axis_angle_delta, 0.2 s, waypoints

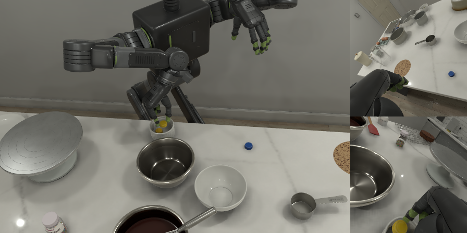R 371 -303 83, 16 -6 -99, -6 -100 5, 14, tips 19 20 125, 16 58 127, 5 40 64, -10 38 59, -22 38 54. L 436 21 281, 0 0 -100, -100 0 0, 96, tips 15 12 123, 21 -106 124, 4 -106 125, -13 -107 122, -28 -104 102. Camera 1150 -657 884, -65 35 -68, 55 83 -11

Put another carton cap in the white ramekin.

right position: -0.7 -0.4 -0.7; rotation: 0.05 0.08 -1.00 1.7; gripper: 0.0; thumb: 0.0 0.4 0.0; index: 0.0 -0.2 0.0; middle: 0.0 0.0 0.1; ring: 0.0 0.0 0.0; little: 0.0 -0.1 0.0
left position: 0.0 0.1 0.1; rotation: -0.56 -0.78 -0.27 0.1
